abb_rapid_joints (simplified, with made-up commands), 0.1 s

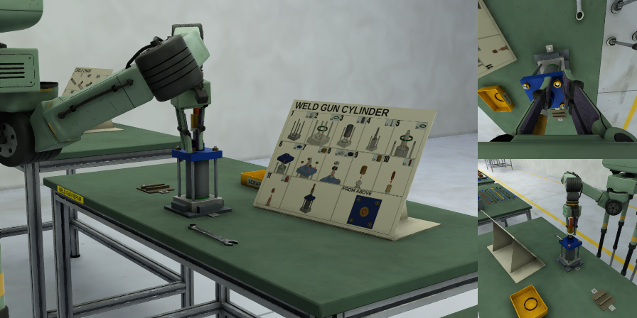R joints 66 111 -70 120 -64 87 159, 628 29 178, 10 11 -99, -98 18 -8, 19. Torso joints 570. Base. Camera -193 -1353 408, 56 81 -17, 82 -57 0
MoveAbsJ [65.6,110.8,-69.9,119.7,-63.9,87.5,159.4], v10, fine, tool0;
g_MoveTo 18.7;
Set_torso [569.8];
Set_base [0.0,0.0,0.0];

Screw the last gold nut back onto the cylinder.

MoveAbsJ [63.2,106.1,-68.2,119.2,-67.3,92.0,134.0], v200, fine, tool0;
Set_base [0.1,0.0,0.0];
